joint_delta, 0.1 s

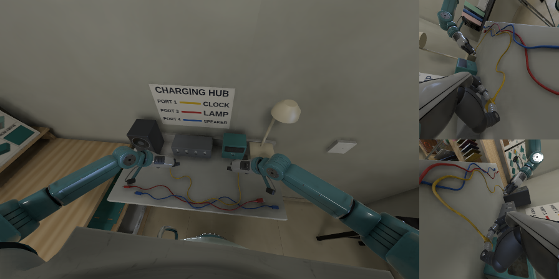R joints 32 35 -59 100 46 -42 -45, 442 -87 36, 44 -3 -90, 6 100 0, 1, tips 17 35 106, 21 58 108, 7 45 63. L joints 14 50 -37 103 67 -40 -67, 427 234 35, 42 6 -91, -15 99 -1, 5, tips 19 -32 107, 18 -59 108, 6 -46 63. Torso joints 400. Base. Camera 116 9 631, 63 7 -77, 11 -99 0

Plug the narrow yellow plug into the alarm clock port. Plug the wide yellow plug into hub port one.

R560481462427630519369499t503515492i501486491m500500500 L569471468427615453342495t501484491i503515491m500500500 B500500500
